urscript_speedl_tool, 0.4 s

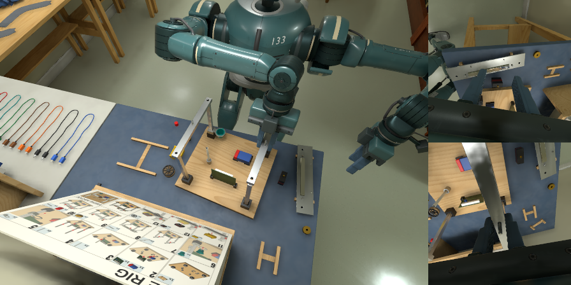R 106 545 317, -11 96 -24, 91 0 -41, 19. L 364 622 289, -28 95 -14, -49 -26 -83, 43. Base. Camera 805, -5 86 51, 100 6 0

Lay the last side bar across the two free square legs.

speedl(in_tool([0.004, -0.001, 0.019, 0.00, 0.00, 0.00]), a=5) # right
rq_move(255) # right
speedl(in_tool([0.000, 0.000, 0.000, 0.00, 0.00, 0.00]), a=5) # left
rq_move(154) # left
set_base([0.000, 0.000, 0.000])
